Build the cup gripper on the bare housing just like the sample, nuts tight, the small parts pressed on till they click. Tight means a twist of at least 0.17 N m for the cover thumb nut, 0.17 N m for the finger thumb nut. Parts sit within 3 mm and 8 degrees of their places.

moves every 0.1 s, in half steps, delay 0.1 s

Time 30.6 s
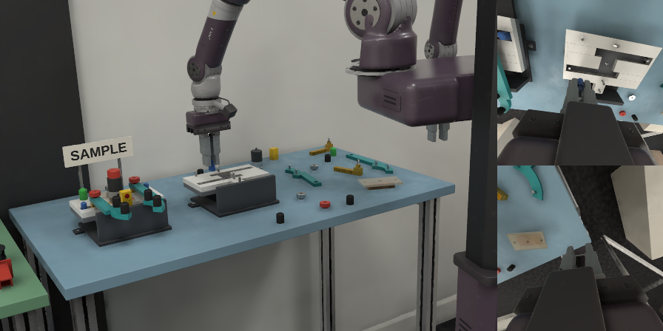C516 R612607651500600500597500524022e621484630 L463610620501600500587499549012e495499592

L487518496500498503500
hold
hold
hold
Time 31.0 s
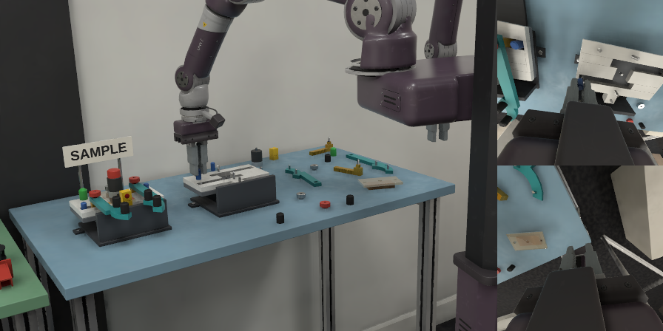C516 R613607652500600500597500524022e621484631 L460614619500600500587500550012e494501592

hold
hold
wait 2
L504496499
hold
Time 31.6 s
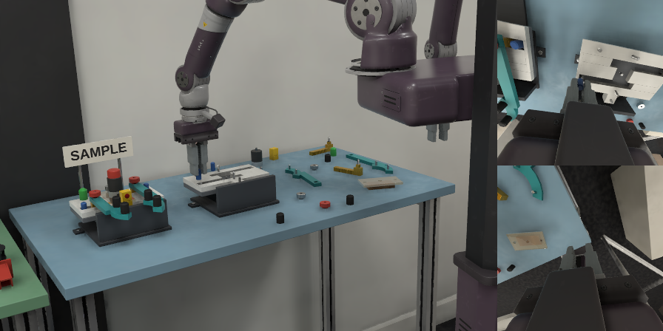C516 R613607652500600500597500524022e621484631 L460613619500600500587500550012e494501592

hold
hold
L503500500
L506504503
L507506504
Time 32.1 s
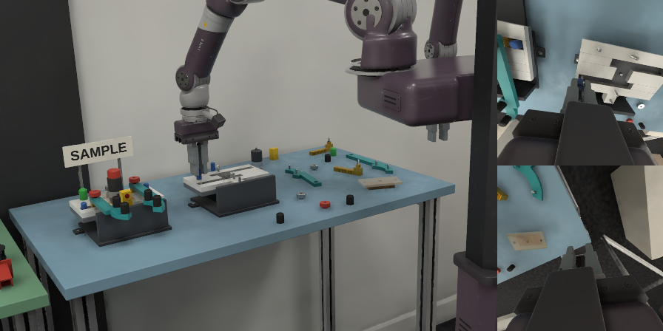C516 R613607651500600500597500524022e621484631 L460614620500600500587500550012e494502592

L506506503
L503506500
L501508499
L503508497
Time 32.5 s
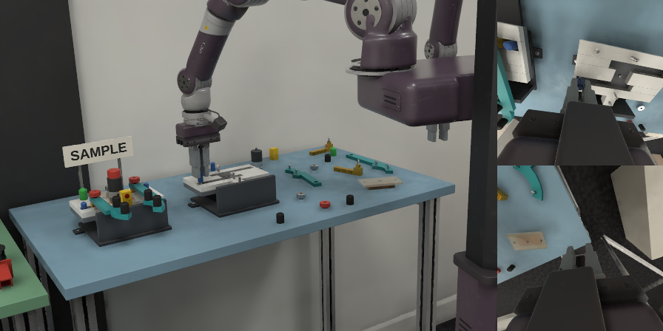C516 R613607652500600500597500524022e621484631 L461616620500600500587500550012e494503593

L503508497
L503508497
L501510499
L503508500
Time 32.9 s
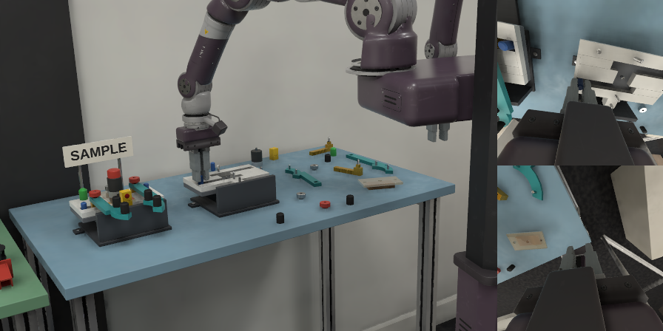C516 R613607652500600500597500524022e621484631 L461618620500600500587500550012e494506593

L503506500
L501506499
L501508499
L503510500
